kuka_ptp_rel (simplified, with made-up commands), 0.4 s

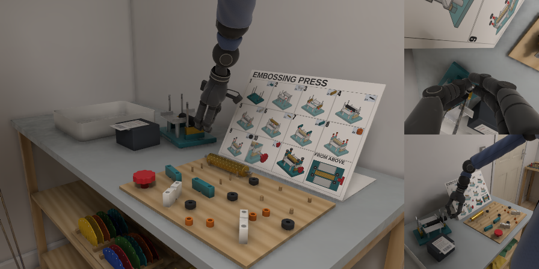R joints 81 39 -115 93 -38 3 -64, 780 -123 86, 7 42 -91, -89 -39 -25, 0, tips 0 -11 176, 15 2 174, -15 11 178. Torso joints 911. Base. Camera 107 -975 389, 58 76 -29, 79 -61 0

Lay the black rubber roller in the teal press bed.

PTP_REL {A1 -0.37, A2 -1.58, A3 0.62, A4 -0.47, A5 -0.29, A6 -0.59, A7 0.99}
SET_thumb({thumb_x 0.0, thumb_y 4.6, thumb_z -2.8})
SET_index({index_x 0.0, index_y -3.1, index_z -1.0})
SET_middle({middle_x 0.0, middle_y -2.7, middle_z -1.2})
SET_base({forward 0.0, left 0.0, turn_left -0.04})
